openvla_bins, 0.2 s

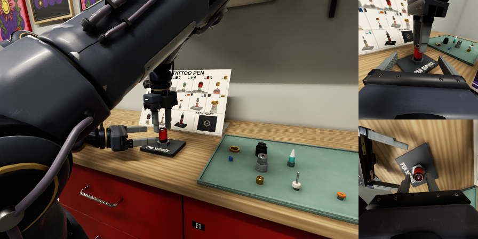R -59 27 638, 2 96 28, 72 -21 67, 42. L -108 51 625, 92 -5 39, 39 26 -89, 110. Base. Camera 288, -3 -96 -29

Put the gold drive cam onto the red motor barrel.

136 114 117 127 104 121 96 128 128 128 128 128 128 255 128 128 128
